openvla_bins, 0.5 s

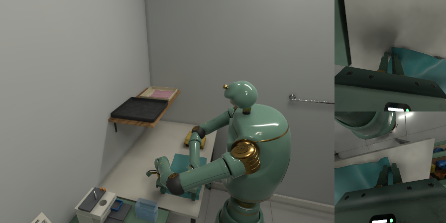R 157 509 1231, 3 91 42, -31 41 -86, 12. L -23 490 1283, 3 91 42, 30 -41 86, 12. Base. Camera 1010, -3 -90 -43

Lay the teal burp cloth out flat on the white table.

125 132 120 128 128 128 29 125 132 120 128 128 128 28 128 128 128
